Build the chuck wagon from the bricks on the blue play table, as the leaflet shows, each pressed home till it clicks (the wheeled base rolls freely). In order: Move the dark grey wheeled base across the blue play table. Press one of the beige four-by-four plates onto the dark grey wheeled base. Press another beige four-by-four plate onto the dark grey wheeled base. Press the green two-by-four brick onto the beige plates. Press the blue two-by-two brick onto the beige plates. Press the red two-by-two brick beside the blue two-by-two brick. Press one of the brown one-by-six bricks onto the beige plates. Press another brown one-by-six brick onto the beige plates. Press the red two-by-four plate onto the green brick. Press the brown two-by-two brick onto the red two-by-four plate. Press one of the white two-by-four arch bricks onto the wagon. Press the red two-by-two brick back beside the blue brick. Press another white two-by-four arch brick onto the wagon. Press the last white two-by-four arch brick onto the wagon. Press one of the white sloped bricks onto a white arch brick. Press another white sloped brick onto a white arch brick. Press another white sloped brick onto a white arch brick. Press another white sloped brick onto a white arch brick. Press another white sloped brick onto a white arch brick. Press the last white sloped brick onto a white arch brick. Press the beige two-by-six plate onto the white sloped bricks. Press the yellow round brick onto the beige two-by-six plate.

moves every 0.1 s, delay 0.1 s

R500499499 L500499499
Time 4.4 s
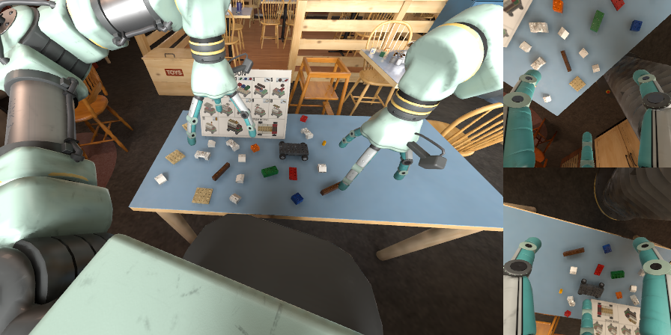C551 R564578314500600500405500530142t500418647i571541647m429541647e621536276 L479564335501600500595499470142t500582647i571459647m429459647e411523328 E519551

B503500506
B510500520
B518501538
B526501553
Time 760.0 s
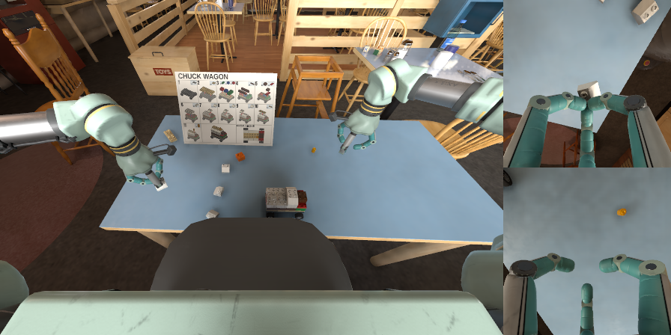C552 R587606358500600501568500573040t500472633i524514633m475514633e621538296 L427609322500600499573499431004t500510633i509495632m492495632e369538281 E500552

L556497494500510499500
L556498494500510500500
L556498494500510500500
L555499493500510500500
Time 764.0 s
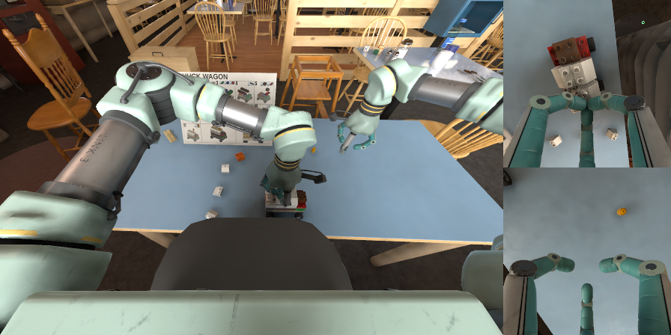C552 R586606358500600501568500573040t500472633i524514633m475514633e620538296 L521612312501600498523498403003t500510632i509495632m492495632e453538324 E500552

hold
L499500499
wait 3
L500499499
hold
L501498498
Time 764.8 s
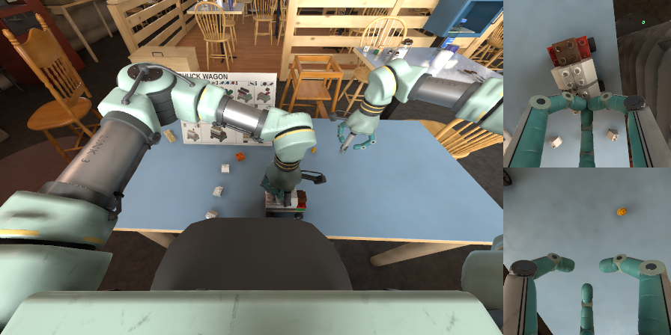C552 R586606358500600501568500573040t500472633i524514633m475514633e620538296 L521612312501600498523498403003t500510632i509495632m492495632e453539324 E500552

hold
hold
hold
hold
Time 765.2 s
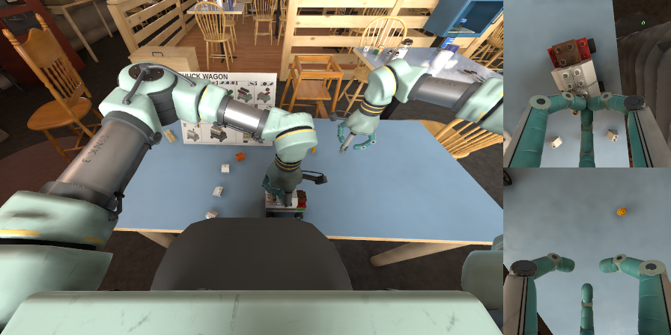C552 R586606358500600501568500573040t500472633i524514633m475514633e620538296 L522612312501600498523498403003t500510632i509495632m492495632e454539324 E500552

hold
L500498499
hold
hold
L500499499
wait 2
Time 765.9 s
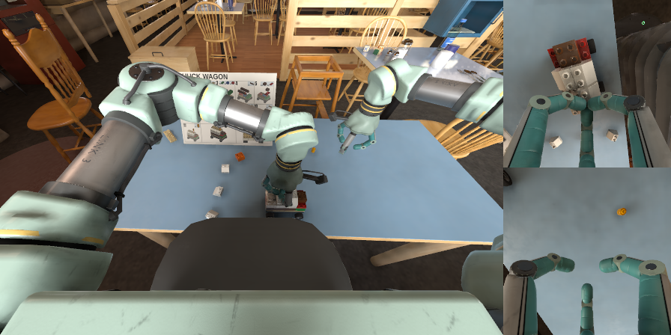C552 R586606358500600501568500573040t500472633i524514633m475514633e620538296 L522612312501600498523498403003t500510632i509495632m492495632e454539324 E500552

hold
hold
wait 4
L500499499
L500500499
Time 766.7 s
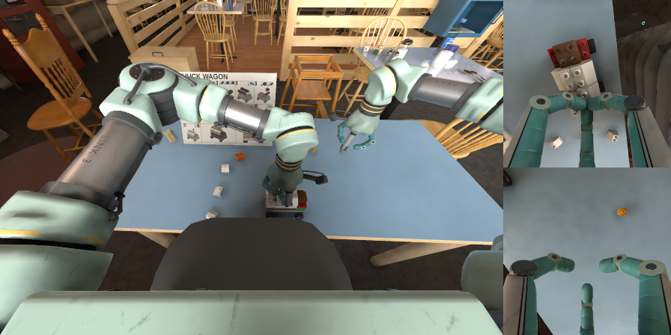C552 R586606358500600501568500573040t500472633i524514633m475514633e620538296 L522612312501600498523498403003t500510632i509495632m492495632e454539324 E500552

hold
L499500498
L499500498
hold
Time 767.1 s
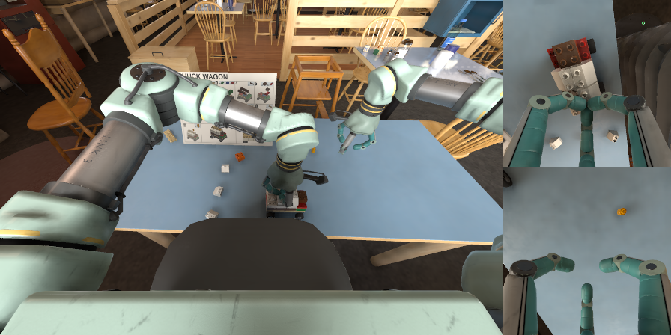C552 R586606358500600501568500573040t500472633i524514633m475514633e620538296 L522612312501600498523498403003t500510632i509495632m492495632e454539324 E500552

L499500499
hold
hold
hold
L499500499
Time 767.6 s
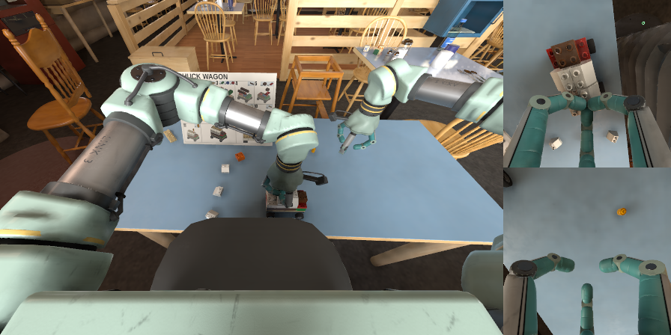C552 R586606358500600501568500573040t500472633i524514633m475514633e620538296 L522613312501600498523498403003t500510632i509495632m492495632e454539324 E500552

Li488508490m511505492
hold
L499500499
L498501499
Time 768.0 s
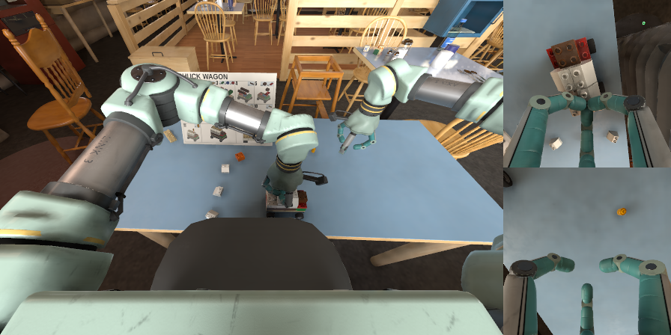C552 R586606358500600501568500573040t500472633i524514633m475514633e620538296 L522613312501600498523498403003t500510632i509495632m492495632e454539324 E500552

L499501499
hold
L499499499
hold
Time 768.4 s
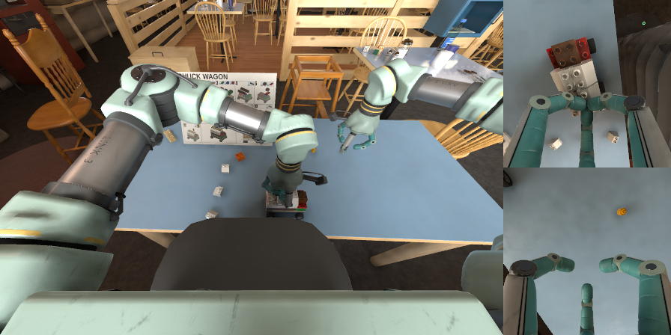C552 R586606358500600501568500573040t500472633i524514633m475514633e620538296 L522613312501600498523498403003t500510632i509495632m492495632e454539324 E500552

hold
hold
hold
hold
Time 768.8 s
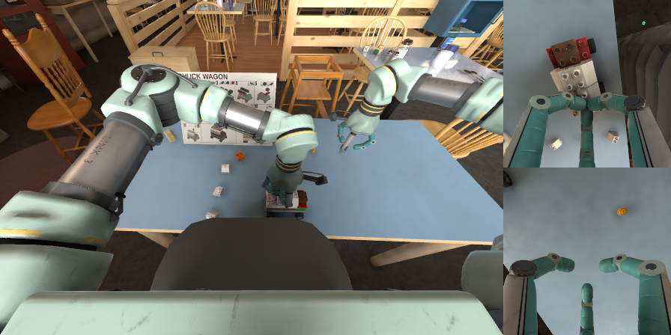C552 R586606358500600501568500573040t500472633i524514633m475514633e620538296 L522613312501600498523498403003t500510632i509495632m492495632e454539324 E500552

hold
L499500498
L499502498
L499505498
